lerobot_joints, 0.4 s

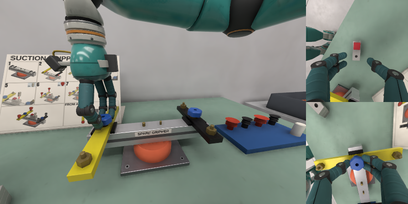R joints 90 35 -68 97 88 -93 101, 432 -17 113, 0 0 -100, 93 -37 0, 26, tips 0 -23 145, 12 19 146, -12 21 146. L joints 83 65 -69 121 -89 87 92, 381 179 102, 0 0 -100, 95 32 0, 48, tips 0 33 146, 12 -32 147, -12 -32 147. Torso joints 481. Base. Head -24 20. Camera 193 -38 227, 86 -38 -34, -41 -91 0
{"right_j1.pos": 90.2, "right_j2.pos": 35.3, "right_j3.pos": -68.0, "right_j4.pos": 96.6, "right_j5.pos": 87.7, "right_j6.pos": -93.3, "right_j7.pos": 100.9, "right_grip.pos": 20, "right_thumb_x.pos": 0.0, "right_thumb_y.pos": -23.3, "right_thumb_z.pos": 144.8, "right_index_x.pos": 11.5, "right_index_y.pos": 18.9, "right_index_z.pos": 146.0, "right_middle_x.pos": -11.5, "right_middle_y.pos": 20.5, "right_middle_z.pos": 145.9, "left_j1.pos": 82.9, "left_j2.pos": 65.3, "left_j3.pos": -69.4, "left_j4.pos": 121.3, "left_j5.pos": -89.4, "left_j6.pos": 86.8, "left_j7.pos": 92.2, "left_grip.pos": 38, "left_thumb_x.pos": 0.0, "left_thumb_y.pos": 32.9, "left_thumb_z.pos": 145.6, "left_index_x.pos": 11.5, "left_index_y.pos": -32.0, "left_index_z.pos": 146.7, "left_middle_x.pos": -11.5, "left_middle_y.pos": -32.0, "left_middle_z.pos": 146.7, "t1.pos": 481.4, "forward.pos": 0.0, "left.pos": 0.0, "turn_left.pos": 0.0, "pan.pos": -24.1, "tilt.pos": 20.1}

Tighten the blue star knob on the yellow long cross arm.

{"right_j1.pos": 90.4, "right_j2.pos": 35.5, "right_j3.pos": -68.0, "right_j4.pos": 96.9, "right_j5.pos": 87.7, "right_j6.pos": -93.3, "right_j7.pos": 114.3, "right_grip.pos": 8, "right_thumb_x.pos": 0.0, "right_thumb_y.pos": 0.3, "right_thumb_z.pos": 134.9, "right_index_x.pos": 11.5, "right_index_y.pos": 0.9, "right_index_z.pos": 139.0, "right_middle_x.pos": -11.5, "right_middle_y.pos": 2.3, "right_middle_z.pos": 139.0, "left_j1.pos": 83.0, "left_j2.pos": 65.4, "left_j3.pos": -69.3, "left_j4.pos": 121.5, "left_j5.pos": -89.4, "left_j6.pos": 86.9, "left_j7.pos": 92.3, "left_grip.pos": 38, "left_thumb_x.pos": 0.0, "left_thumb_y.pos": 33.3, "left_thumb_z.pos": 145.9, "left_index_x.pos": 11.5, "left_index_y.pos": -32.4, "left_index_z.pos": 146.8, "left_middle_x.pos": -11.5, "left_middle_y.pos": -32.4, "left_middle_z.pos": 146.8, "t1.pos": 481.0, "forward.pos": 0.0, "left.pos": 0.1, "turn_left.pos": 0.0, "pan.pos": -24.1, "tilt.pos": 20.1}
